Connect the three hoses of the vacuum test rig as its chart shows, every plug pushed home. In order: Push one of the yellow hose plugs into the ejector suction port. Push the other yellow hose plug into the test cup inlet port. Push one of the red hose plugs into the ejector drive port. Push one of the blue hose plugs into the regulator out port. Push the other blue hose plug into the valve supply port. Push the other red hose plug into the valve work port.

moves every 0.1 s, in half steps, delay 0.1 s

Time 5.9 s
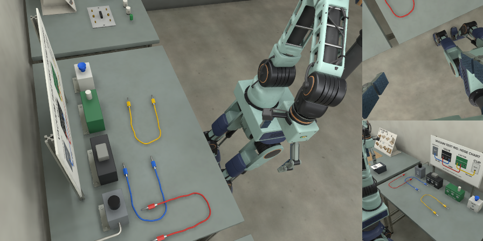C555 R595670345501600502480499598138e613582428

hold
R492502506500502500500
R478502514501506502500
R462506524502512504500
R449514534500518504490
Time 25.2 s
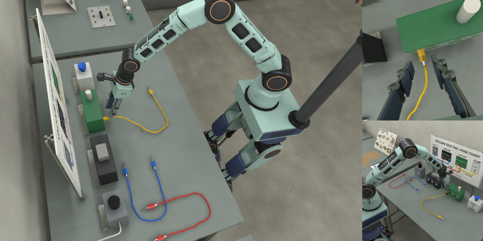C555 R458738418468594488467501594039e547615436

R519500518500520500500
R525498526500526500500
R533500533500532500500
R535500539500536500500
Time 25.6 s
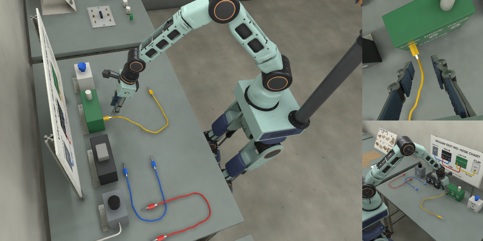C555 R463737423467594493482501598039e549612433

R538502540502538499500
R540502539502538499500
R539502537502538499500
R541502541502538499500
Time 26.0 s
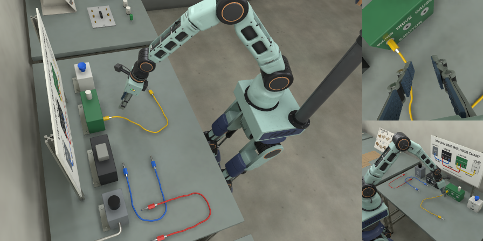C555 R471738431466594503511501599039e553607427

R542502540500536500500
R543502542500538500500
R541506543501538497500
R541510543501538497500
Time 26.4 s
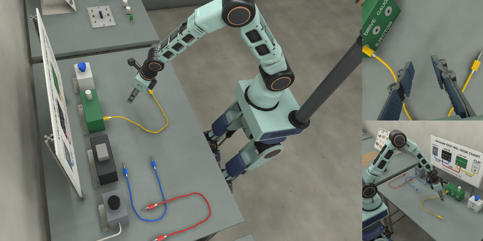C555 R481738440468594513539501592039e557604420

R547514545502538499500
R547518547502538499500
R550522548500538500500
R550526548500536500500
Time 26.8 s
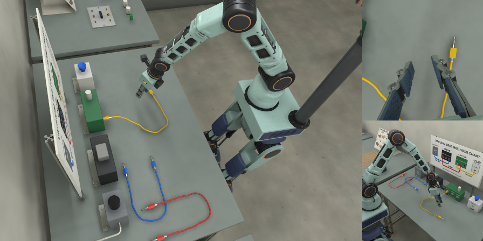C555 R491742450474594521564501577039e557605415

R548526544502532499500
R542522538502528499500
R531516530502522499500
R522512521500516500500
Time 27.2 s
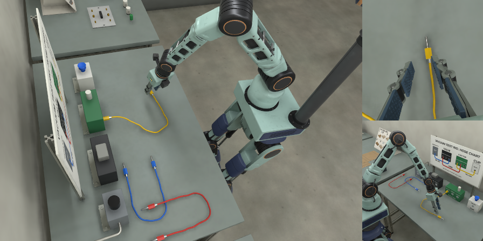C555 R501747459479594527580500560039e555607413

R510506508500508500500
hold
hold
R495514502
